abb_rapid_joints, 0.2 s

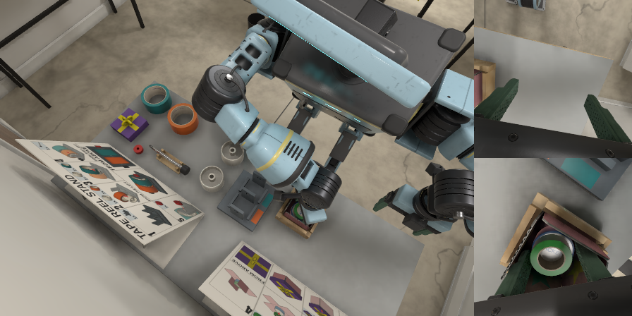R joints 145 -3 -109 96 -69 69 137, 413 82 842, -1 0 -100, -71 -70 0, 61. L joints 133 70 -72 138 113 -105 71, 335 283 952, 0 0 -100, 2 100 0, 94. Torso joints 305. Base. Camera 682 41 1644, -34 -24 -91, -56 83 -1
T_ROB_R: MoveAbsJ [144.8,-2.6,-108.9,96.1,-69.3,69.3,136.7], vmax, fine, tool0;
T_ROB_R: g_MoveTo 60.9;
T_ROB_L: MoveAbsJ [132.6,69.7,-71.8,138.3,112.7,-104.9,71.1], vmax, fine, tool0;
T_ROB_L: g_MoveTo 93.8;
Set_torso [304.6];
Set_base [0.0,0.0,0.0];

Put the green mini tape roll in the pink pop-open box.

T_ROB_R: MoveAbsJ [144.9,-2.5,-108.9,95.7,-69.3,69.4,136.7], vmax, fine, tool0;
T_ROB_R: g_MoveTo 61.0;
Set_base [-0.1,-0.1,0.0];
